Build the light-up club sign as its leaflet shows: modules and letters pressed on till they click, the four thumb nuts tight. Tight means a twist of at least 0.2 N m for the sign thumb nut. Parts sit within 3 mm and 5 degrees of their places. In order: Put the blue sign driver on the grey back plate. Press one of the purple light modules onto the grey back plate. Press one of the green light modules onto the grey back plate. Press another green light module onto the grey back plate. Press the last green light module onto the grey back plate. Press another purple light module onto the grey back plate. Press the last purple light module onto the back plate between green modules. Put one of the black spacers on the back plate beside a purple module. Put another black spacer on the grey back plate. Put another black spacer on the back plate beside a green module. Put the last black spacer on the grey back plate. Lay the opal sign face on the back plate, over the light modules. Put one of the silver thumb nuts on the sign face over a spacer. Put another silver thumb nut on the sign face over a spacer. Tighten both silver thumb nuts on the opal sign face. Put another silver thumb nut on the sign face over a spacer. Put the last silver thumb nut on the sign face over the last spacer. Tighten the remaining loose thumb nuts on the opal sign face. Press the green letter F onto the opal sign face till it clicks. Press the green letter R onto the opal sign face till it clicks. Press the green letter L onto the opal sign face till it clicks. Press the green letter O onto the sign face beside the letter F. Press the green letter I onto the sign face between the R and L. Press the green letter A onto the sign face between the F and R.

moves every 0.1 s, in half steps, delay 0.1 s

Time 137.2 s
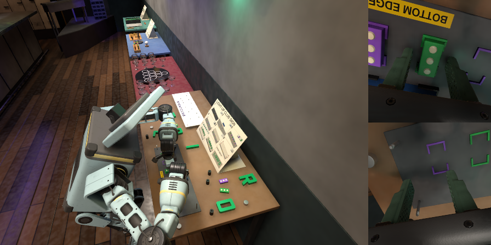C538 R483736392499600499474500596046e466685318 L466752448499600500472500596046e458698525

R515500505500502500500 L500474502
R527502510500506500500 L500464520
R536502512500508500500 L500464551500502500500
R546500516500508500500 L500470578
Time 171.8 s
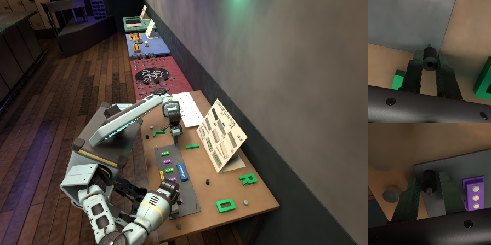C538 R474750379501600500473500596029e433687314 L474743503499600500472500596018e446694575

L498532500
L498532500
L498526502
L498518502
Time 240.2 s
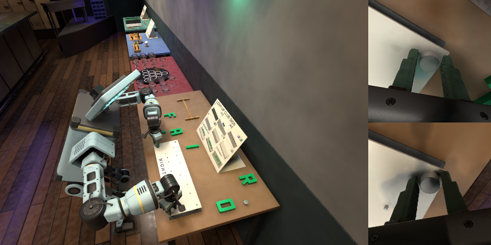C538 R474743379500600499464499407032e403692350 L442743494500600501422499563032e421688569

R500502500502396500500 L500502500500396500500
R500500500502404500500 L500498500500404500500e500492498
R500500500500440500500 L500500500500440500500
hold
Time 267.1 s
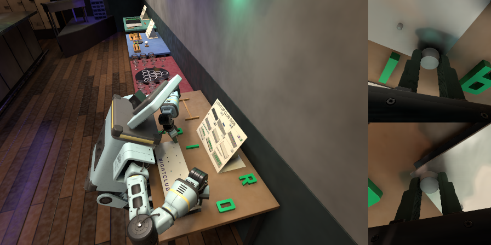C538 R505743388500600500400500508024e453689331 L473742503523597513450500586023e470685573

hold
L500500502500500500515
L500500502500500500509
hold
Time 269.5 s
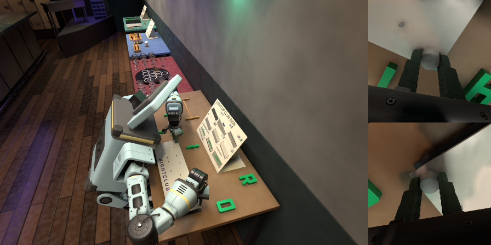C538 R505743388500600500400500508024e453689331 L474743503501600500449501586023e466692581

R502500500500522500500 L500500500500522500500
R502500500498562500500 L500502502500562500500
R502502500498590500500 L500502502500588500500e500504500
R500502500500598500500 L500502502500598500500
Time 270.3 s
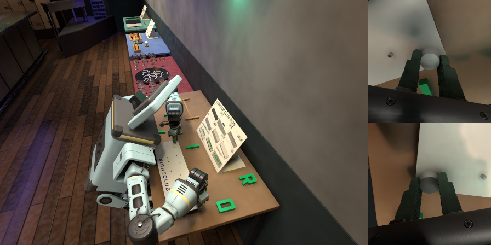C538 R505743387500600500466500594024e453689331 L474743503500600499557500582023e466694580

R500502502500598500500e500508500 L499502504500598498500e498500502
R500502502500598500500 L499502506502598500500
R500502502500598500500 L501502506502598500500
R500502502500598500500 L501502506502598498500
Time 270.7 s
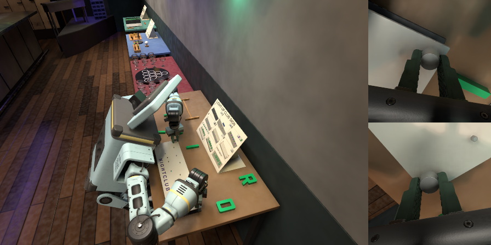C538 R505743387500600500539500592024e453690331 L473743503500600499598500522023e466695580

R500502502500598500500 L501502506502598498500
R500502502500598502500 L503502507500598498500
R500502502500598500500 L503502507500598498500e497500504
R499502504500596500500 L503502507500598498500
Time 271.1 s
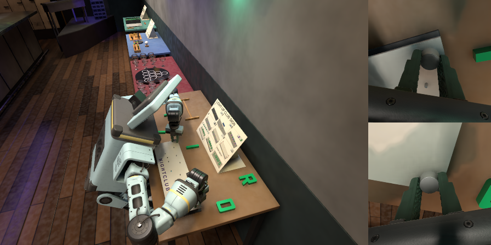C538 R505743387501600500591499541024e453689331 L473743503500600499586500450023e466696580

R501502504500596502500 L505502505500598498500
R501502504500598500500 L505502505500598498500
R501502504500576500500 L505502505501576496500
R501502504500536500500 L505502505500536498500
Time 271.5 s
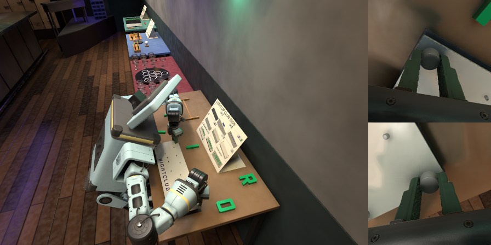C538 R505743387500600500598500480024e453689331 L473743503499600500540500408023e466697580

L505502503500510498500
hold
hold
R502500502500500500500 L502500502500500500500
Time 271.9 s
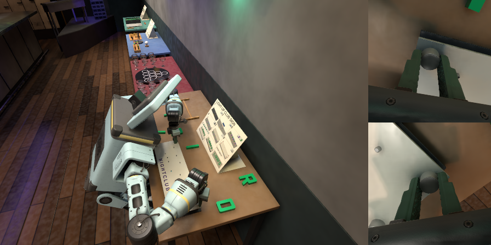C538 R505743387500600500596500471024e453689331 L473743503500600500531500405023e466698580

hold
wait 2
R500500500500500500500 L500500500
hold
hold
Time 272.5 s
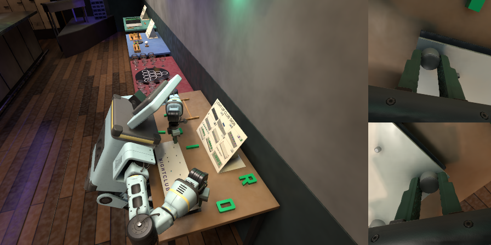C538 R505743387500600500596499470024e453688331 L473743503500600500531500405023e467698580

hold
R500500502500500500514 L500500502500500500514
R500500502500500500508 L500500502500500500509
hold
hold
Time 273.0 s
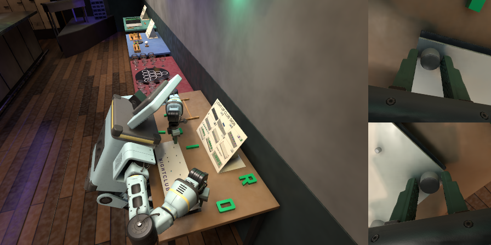C538 R505743387500600500595499470032e453689331 L473743503500600500531500405032e466698580

R500500498500488500500 L502500498500490500500
R502500500500452500500 L504502501500456498500
R502502502500418500500 L504502503500424498500
R500502502500400502500 L502500502500408500500
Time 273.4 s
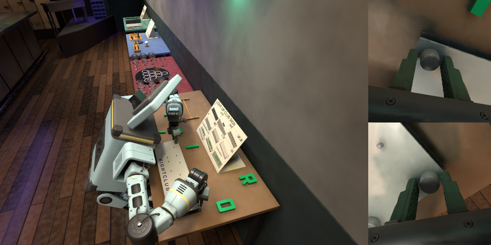C538 R505743387501600500600499495032e453689331 L473743503500600500552500414032e466698580

R500500500500394502500 L502500500500402500500
R500500500502394500500 L500500500500402500500e500494502
R500500500502392500500 L500500500500400500500
R500500500500392500500 L500500500500400500500
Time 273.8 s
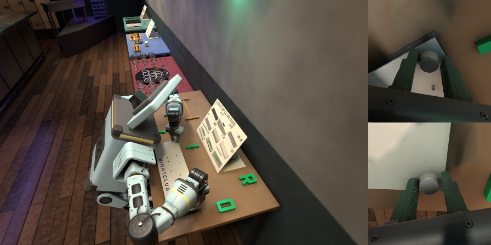C538 R505743388500600500574500568032e453689331 L473743503501600500596499471032e466697580

R500500500500392500500 L500500500500400500500e500492502
R500500500500392500500 L500500500500400502500
R500500500500392500500 L500500500500400502500
R500500500500392500500 L500500500500400500500
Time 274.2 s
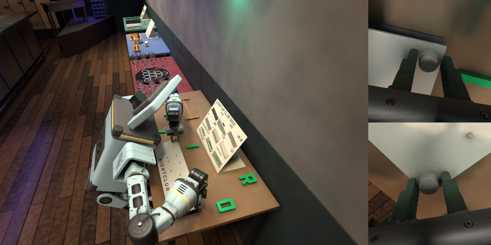C538 R505743388500600500491500600032e453689331 L473743503500600500585500553032e466696580

R500500500500392500500 L500500500500400500500e498488500
R500500500500392500500e500506498 L500500500500400500500
R500500500500392500500 L500500500500400500500
R500500500500394500500 L500502500500400502500
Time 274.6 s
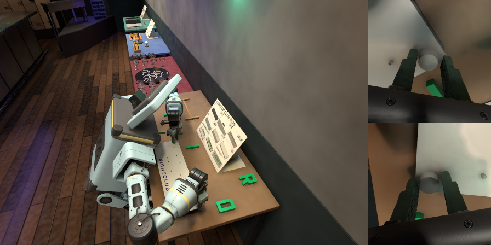C538 R505743388500600500427500568032e453689331 L473743503501600500533500594032e466694580

R500500500500392500500 L500500500500400502500
R500500500500392500500 L500500500500400500500
R500500500500392500500 L500500500500400500500e500490500
R500500500500392500500 L500500500500400500500
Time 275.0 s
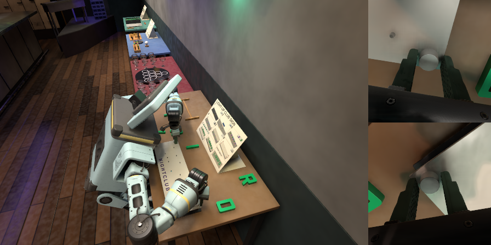C538 R505743388500600500400500494032e453689331 L473743503501600500459500591032e466693581

R500500500500392500500 L500498500500400500500
R500498500500392500500 L500498500500400500500
R500500500500392500500 L500500500500404500500
R500500500500392500500 L500500500500438500500
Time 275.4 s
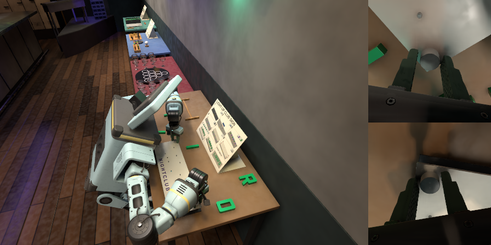C538 R505743388500600500445500416032e453689331 L473743503501600500404501530032e466692581

R500500500500392500500
R500500500500394500500
R500500500500394500500 L500500500500500500500
R500500500500392500500
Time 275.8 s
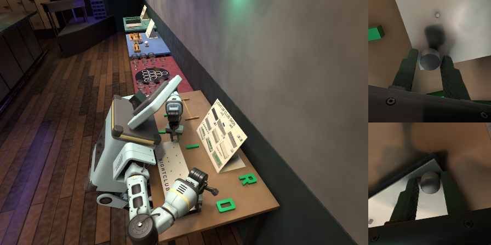C538 R505743388500600500513500401032e453689331 L473743503501600500402501520032e466692581

R500500500500396500500
R500500500500432500500
hold
hold
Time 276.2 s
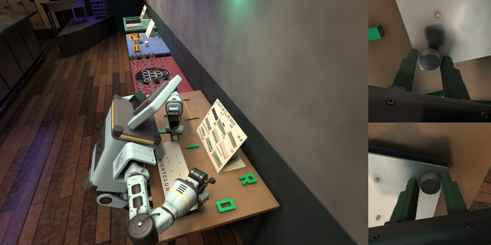C538 R505743388500600500567499426032e453689331 L473743503501600500402501520032e466692581

R500500500500500500500
hold
R500500500500500500482 L500500500500500500481
hold
hold
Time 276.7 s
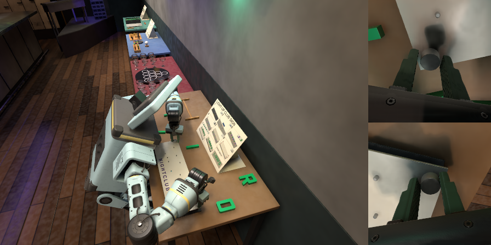C538 R505743388501600499568499426024e453689331 L473743503501600500402501520024e466692581

hold
R500500502502504500500 L500500500500504500500e498492500
R500500502502540500500e500508498 L500500500500540500500
R500500500500580500500 L500502500500580500500
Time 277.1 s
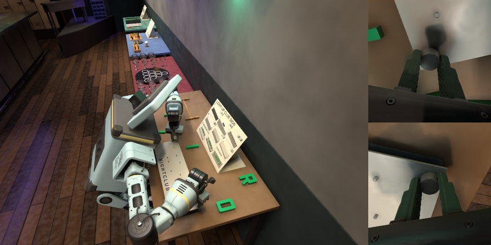C538 R505743388501600500558499418023e453689331 L473743503501600500405501532024e466691581

R500500502500600502500 L500500500500600500500
R500500502500604500500 L500500500500604500500
R500500502500604500500 L500500500500604500500e500500500
R500500502500604500500 L500500500500604500500
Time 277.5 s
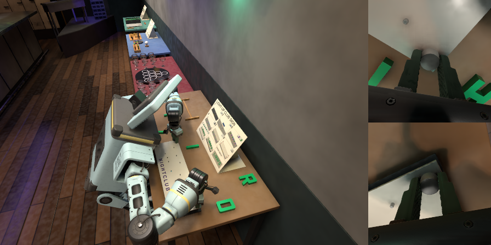C538 R505743387500600500485500401023e454689331 L473743503500600500454500589024e466693580

R500500502500602500500 L500502502500604500500
R500500502500602500500 L498502502500602500500
R500500502500604500500 L498500502500602500500
R500500502500604500500 L497500504500604500500
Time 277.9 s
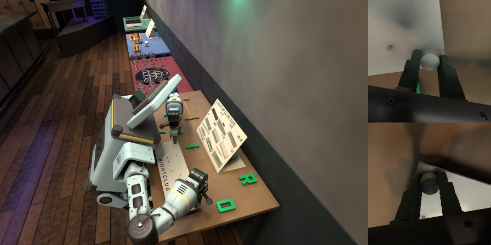C538 R505743387500600500414500449023e453689331 L474743503500600500540500592024e466694580

R500500502500604500500 L499500504500604500500e499504504
R500500502500604500500 L499502504500604500500
R499500504500604500500 L499502504500604500500
R499500504500602500500 L499500506500604500500e497502504
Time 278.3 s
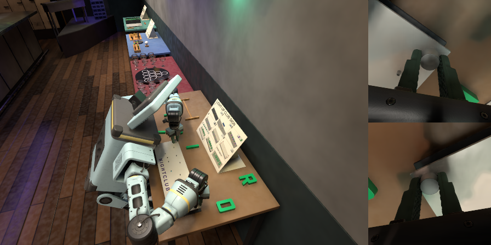C538 R505743387500600500403500525023e453689331 L473743503501600500593500537024e466696580

R501500504500602500500 L499500506500604500500
R502500502500604500500 L501502506500602500500
R502500502500604500500 L501502506500602500500
R502500502498604500500e502508500 L501502506500604498500e498500500
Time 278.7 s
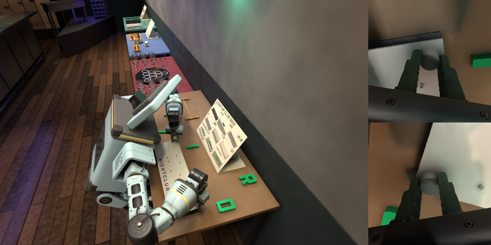C538 R505743387500600500449500586023e453688331 L473743503500600499592500460024e466697580

R502500502498604500500 L503502507502604498500
R502500502500604500500 L503502505502604498500
R502500502500604500500 L503502505500602498500
R502500502498602500500 L503502505500602498500
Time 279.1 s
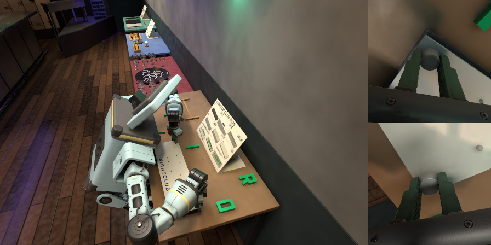C538 R505743387500600500516500599023e453689331 L473743503500600500545500411024e466698580

R502500502498604500500 L503502505500604498500e500500502
R502500502500604500500 L504502503500604498500
R502500500500604500500 L504502503498602498500
R502500500498602500500 L504502503498602498500
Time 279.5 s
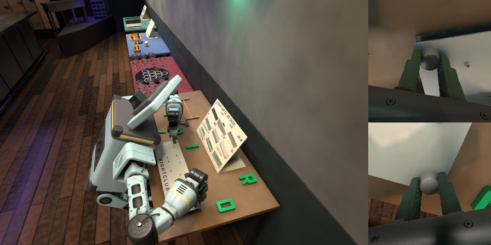C538 R505743388500600500586500551023e453689331 L473743503500600500460500408024e466699580

R502500500498604500500 L504502503498604498500e496500501
R502500500500604500500e502502500 L504502501500604500500
R500500500500604500500 L504502501500604500500
R500500500500598500500 L504500501498598500500
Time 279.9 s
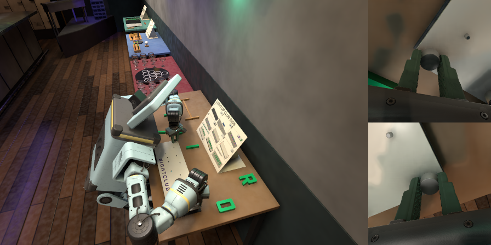C538 R505743388500600500599500484023e453689331 L473743503500600500411500455024e466699580

R500500500500564500500 L502500500498564500500
R500500500500524500500
hold
L502500500500500500500
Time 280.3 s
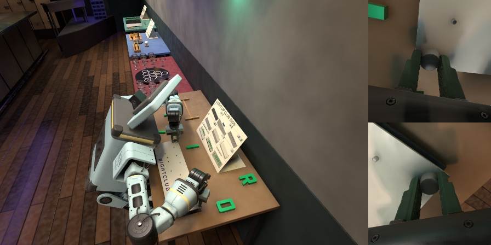C538 R505743388500600500590500457023e453688331 L473743503500600500402500482024e466700580

hold
R500500500500500500514 L502500500500500500515
R500500500500500500508 L502500500500500500508
hold
hold
